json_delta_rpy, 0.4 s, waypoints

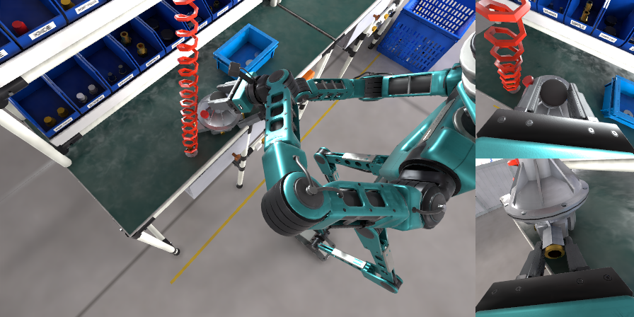R 536 211 202, 48 78 -39, 85 -52 0, 39. L 572 269 337, 74 26 -62, 33 -95 0, 49. Camera 244 586 944, 24 -32 -91, -74 -67 4

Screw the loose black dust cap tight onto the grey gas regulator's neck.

{"right": {"position": {"x": 0.2, "y": 0.2, "z": 0.0}, "rotation": {"roll": 0.1, "pitch": 0.0, "yaw": 0.2}, "grip": 0.00}, "left": {"position": {"x": 0.3, "y": -1.6, "z": -2.1}, "rotation": {"roll": 0.0, "pitch": 0.0, "yaw": -23.1}, "grip": 0.41}}
